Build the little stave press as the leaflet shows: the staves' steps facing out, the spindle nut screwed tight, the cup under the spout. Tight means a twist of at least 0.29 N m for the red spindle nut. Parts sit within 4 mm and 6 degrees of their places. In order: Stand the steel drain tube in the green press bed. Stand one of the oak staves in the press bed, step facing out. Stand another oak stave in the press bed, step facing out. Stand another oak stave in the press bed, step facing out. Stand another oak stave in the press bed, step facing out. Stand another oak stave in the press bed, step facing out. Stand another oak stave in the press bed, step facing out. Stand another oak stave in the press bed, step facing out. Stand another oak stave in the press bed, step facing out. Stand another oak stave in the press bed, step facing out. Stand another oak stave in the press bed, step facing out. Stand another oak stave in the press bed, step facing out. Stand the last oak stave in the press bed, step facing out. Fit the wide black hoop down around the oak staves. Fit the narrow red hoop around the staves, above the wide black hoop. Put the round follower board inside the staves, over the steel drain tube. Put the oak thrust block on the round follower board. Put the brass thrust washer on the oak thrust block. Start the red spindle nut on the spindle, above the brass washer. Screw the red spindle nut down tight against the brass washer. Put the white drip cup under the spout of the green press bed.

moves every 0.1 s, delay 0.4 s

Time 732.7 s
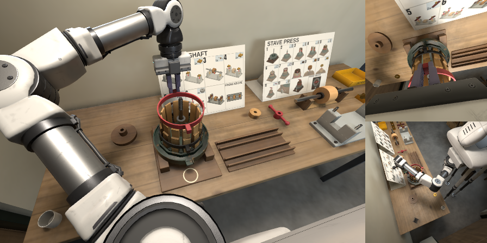C550 R491585361504598481596501526013e431538303

R500520500
R501518499
R500513499
R500507499
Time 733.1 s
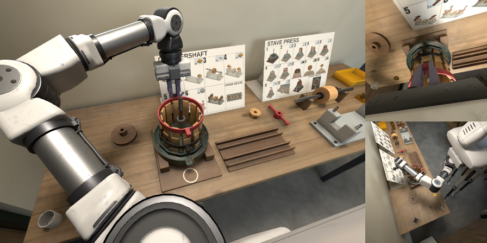C550 R491590361504598481596501526013e430540303

hold
hold
R500499500
hold
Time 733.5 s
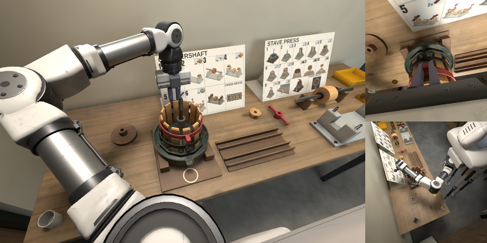C550 R491597361504598481596501526013e429543304

hold
hold
R500500500500500500514
hold
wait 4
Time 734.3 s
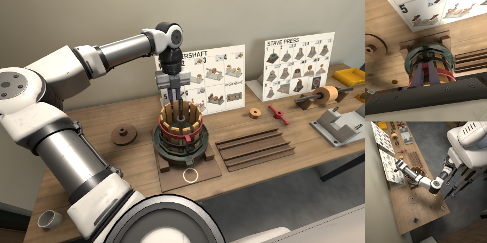C550 R491598361504598481596501526013e429543304

R500496500
R500485500
R492479499501500500526
R473484498504500501500
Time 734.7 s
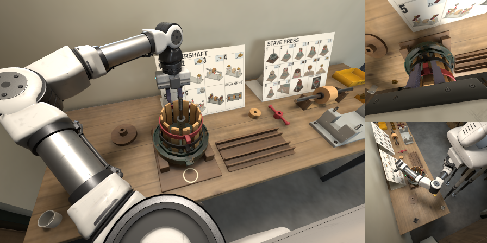C550 R491598361504598481596501526027e429543304

R455498497505500501500
R446516495506500502500
R444529495505500502500
R444535495505500501500
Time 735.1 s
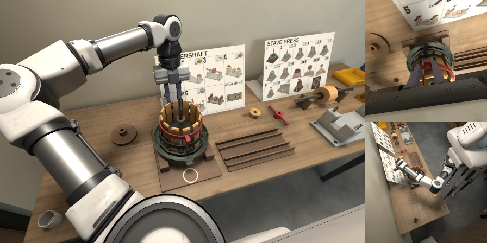C550 R489592360504598482596501526027e429541303

R445536495505500501500
R446536495505500502500
R447536495505500502500
R449537495504500501500
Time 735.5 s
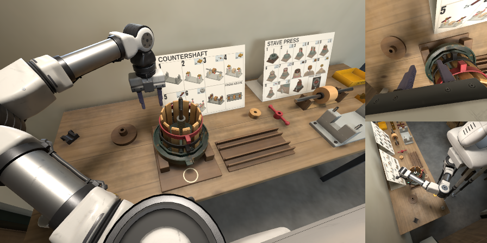C550 R467600359502599490596501526053e419544290

R455535496504500501500
R468529498503500501500
R482520498502500501500
R493510499
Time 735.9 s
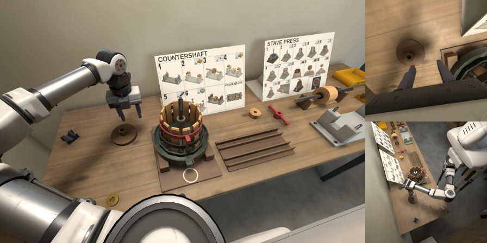C550 R444615356500600497596500527053e411552276

hold
R500500500
hold
R500502500
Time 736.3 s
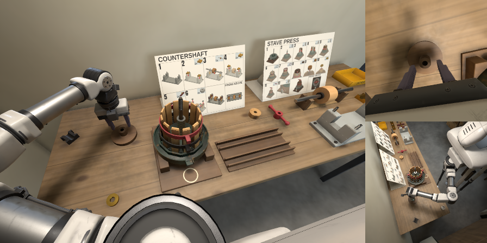C550 R433626355500600500596500526053e408559269

R500508499
R500514498
R500517498
R500517499
R500514500
R500510500
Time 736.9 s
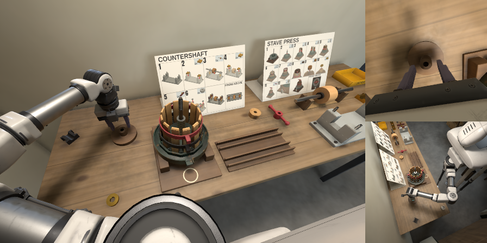C550 R432627355499600500596501527053e407560269

hold
hold
R500500500500500500460
R500500500500500500460
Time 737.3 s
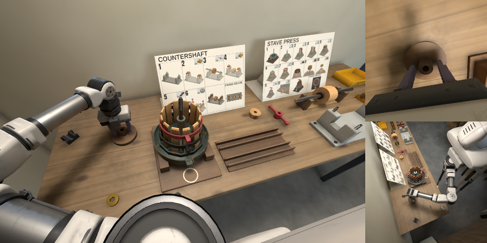C550 R432634354499600500596500527053e407563269

R500500500500500500460
hold
R500500500500500500460
R500500500500500500490
R500500500500500500490
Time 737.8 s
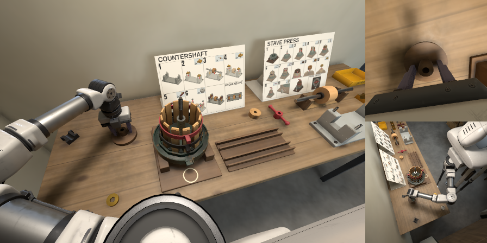C550 R432635354499600500596501527053e407564269

R500500500500500500490
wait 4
R500487500e500496498
R500471500e501489498
R499452501e502479496
R499440500
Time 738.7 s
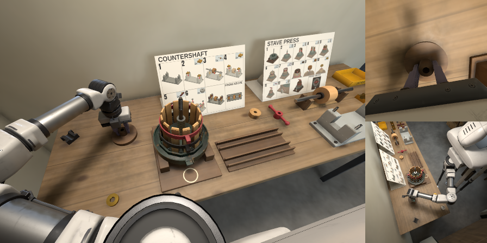C550 R432635354499600500596501527033e407564269

R502434500
R506434499
R514436497
R522438495500500500500
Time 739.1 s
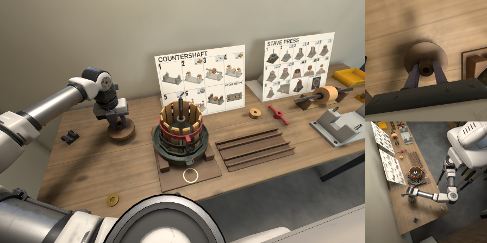C550 R432625354499600500596501527033e407559268

R533444493
R542450491
R550458489e511481510
R554464488e508492516
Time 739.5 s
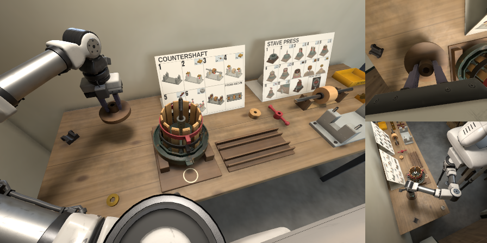C550 R436594353499600501596501526033e410546267

R557469487e511490518
R559471487e515484519
R560471486e515488525
R560473486e517490529
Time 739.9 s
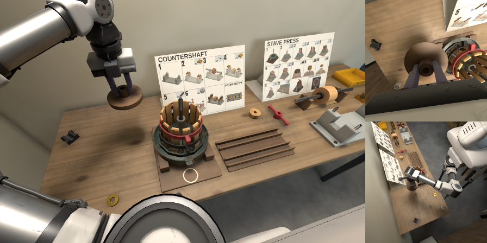C550 R452576350499600501596501526033e415535269

R558482487e517496533
R554492488e518496530
R534507492
R513519497
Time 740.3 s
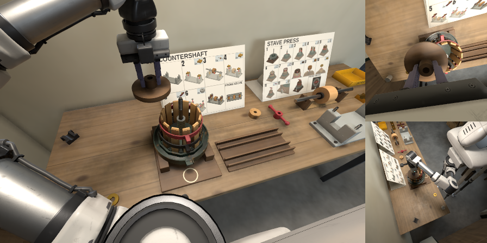C550 R479562344499600501596501526033e421530278

R501517500
hold
hold
hold
